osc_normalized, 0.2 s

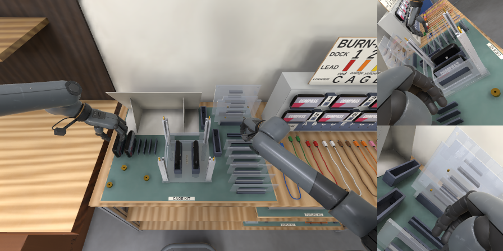R 575 -262 132, 4 0 -100, 100 7 4, 19, tips 17 29 124, 25 64 125, 6 64 124, -14 64 121. L 515 285 213, -1 0 -100, -16 99 0, 33, tips 16 -22 124, 26 -72 125, 6 -71 125, -15 -72 121. Base. Head -1 52. Camera 126 -1 775, 62 -1 -78, -1 -100 0

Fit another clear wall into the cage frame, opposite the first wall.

[0.001, 0.005, -0.104, 0.000, 0.000, 0.000, 0.62, 0.000, 0.000, 0.000, 0.000, 0.000, 0.000, 0.000, 0.000, 0.000, 0.000, 0.000, 0.000, 0.000, 0.000, 0.000, 0.000, 0.000, 0.000, 0.30, 0.000, 0.000, 0.000, 0.000, 0.000, 0.000, 0.000, 0.000, 0.000, 0.000, 0.000, 0.000, 0.000, 0.000, 0.000, 0.000, 0.000]
